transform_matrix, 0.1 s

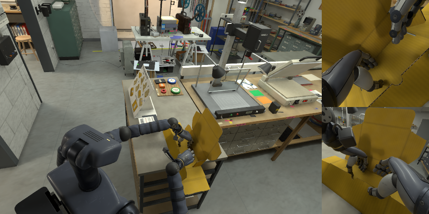R 589 -91 933, 51 36 -78, 85 -37 38, 47, tips 14 16 124, 21 79 125, 4 79 125, -12 80 122, -27 82 110. L 692 -33 878, 0 0 -100, -65 76 0, 45, tips 16 -17 124, 21 -76 125, 4 -77 125, -12 -77 122, -27 -79 110. Base. Camera -61 -377 1860, 61 48 -63, 66 -75 8
right matrix: 0.149 0.849 0.507 0.589 0.858 -0.366 0.361 -0.091 0.492 0.381 -0.782 0.933; gripper: 0.047; thumb: 0.014 0.016 0.124; index: 0.021 0.079 0.125; middle: 0.004 0.079 0.125; ring: -0.012 0.080 0.122; little: -0.027 0.082 0.110
left matrix: -0.761 -0.649 0.001 0.692 -0.649 0.761 -0.004 -0.033 0.002 -0.004 -1.000 0.878; gripper: 0.045; thumb: 0.016 -0.017 0.124; index: 0.021 -0.076 0.125; middle: 0.004 -0.077 0.125; ring: -0.012 -0.077 0.122; little: -0.027 -0.079 0.110
base: 0.000 0.000 0.000

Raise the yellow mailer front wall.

right matrix: 0.123 0.828 0.546 0.575 0.870 -0.355 0.342 -0.081 0.477 0.434 -0.765 0.940; gripper: 0.043; thumb: 0.012 0.021 0.124; ring: -0.012 0.079 0.122; little: -0.027 0.081 0.110
left matrix: -0.759 -0.651 -0.001 0.692 -0.651 0.759 -0.001 -0.032 0.001 0.000 -1.000 0.872; gripper: 0.049; thumb: 0.016 -0.013 0.125; index: 0.021 -0.076 0.126; ring: -0.012 -0.076 0.122
